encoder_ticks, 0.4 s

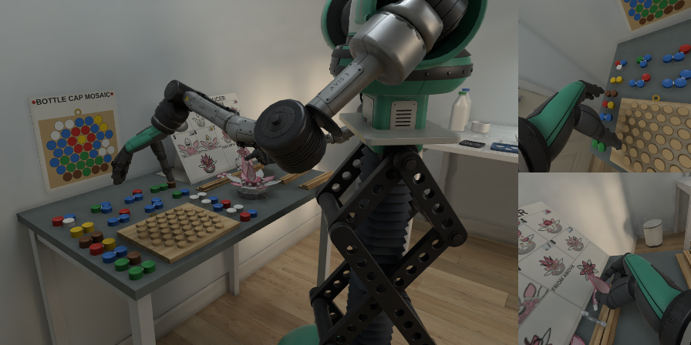R joints -22 11 11 94 -61 -63 169, 311 -534 55, 70 -54 -48, -58 -81 6, 13, tips 15 26 125, 15 65 125, 6 43 72, -10 40 64, -21 40 58. L joints 45 15 -56 85 14 -76 53, 549 14 166, 0 0 -100, -100 0 0, 96, tips 15 12 123, 21 -106 124, 4 -106 125, -13 -107 122, -28 -104 102. Torso joints 356. Base. Camera 279 882 476, 0 -95 -32, -100 0 1
1802,2169,2168,3113,1350,1330,3973,13,15,26,125,15,65,125,6,43,72,-10,40,64,-21,40,58,2556,2221,1411,3018,2206,1179,2650,96,15,12,123,21,-106,124,4,-106,125,-13,-107,122,-28,-104,102,356,0,0,2048

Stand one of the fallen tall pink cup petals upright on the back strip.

1807,2140,2184,3097,1296,1356,4007,10,15,29,124,15,63,125,6,43,72,-10,40,64,-21,40,58,2556,2221,1411,3017,2206,1180,2650,96,15,12,123,21,-106,124,4,-106,125,-13,-107,122,-28,-104,102,356,0,0,2048
